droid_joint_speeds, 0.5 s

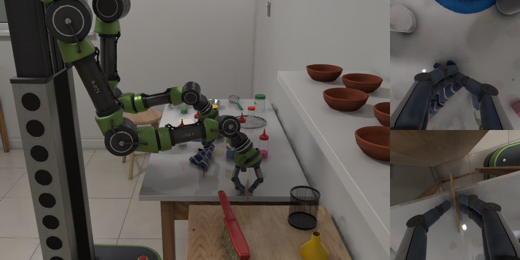R joints -16 11 86 -17 -61 -153, 589 -109 20, 0 0 -100, -99 14 0, 11, tips 0 -15 145, 12 13 146, -12 14 147. L joints -2 -13 115 -14 -64 -159, 446 230 38, 0 0 -100, 96 29 0, 0, tips 0 3 141, 12 -2 143, -12 -8 145. Torso joints 618. Base. Camera 507 -1347 728, -7 93 -37, 100 7 -1

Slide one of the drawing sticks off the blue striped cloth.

[-0.01, 0.00, 0.06, 0.00, -0.06, -0.01, 0.89, 0.000, 0.000, 0.000, 0.000, 0.000, 0.000, 0.000, 0.000, 0.000, 0.00, 0.00, 0.00, 0.00, 0.00, 0.00, 1.00, 0.000, 0.000, 0.000, 0.000, 0.000, 0.000, 0.000, 0.000, 0.000, 0.000, 0.000, 0.000, 0.000]
